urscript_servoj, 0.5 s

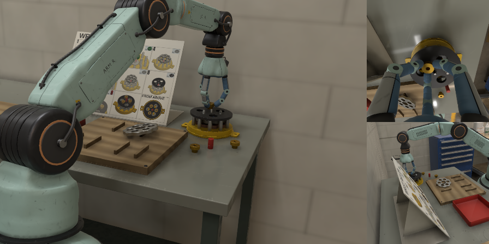R joints 36 41 50 7 80 114, 513 -361 89, 0 0 -100, -87 -49 0, 23, tips 0 -19 146, 16 10 146, -18 9 146. Torso joints 154. Base. Camera -703 -244 409, 95 -3 -31, -1 -100 6
servoj([0.6236, 0.7079, 0.8715, 0.1189, 1.3992, 1.9942])
rq_move(215)
set_thumb([0.000, -0.019, 0.146])
set_index([0.016, 0.010, 0.146])
set_middle([-0.018, 0.009, 0.146])
set_torso([0.154])
set_base([0.000, 0.000, 0.0000])

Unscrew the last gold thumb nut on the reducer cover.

servoj([0.6236, 0.7111, 0.8626, 0.1188, 1.4084, 0.8241])
rq_move(241)
set_thumb([0.000, -0.007, 0.140])
set_index([0.002, 0.000, 0.138])
set_middle([-0.003, 0.002, 0.138])
set_base([0.000, 0.000, 0.0001])
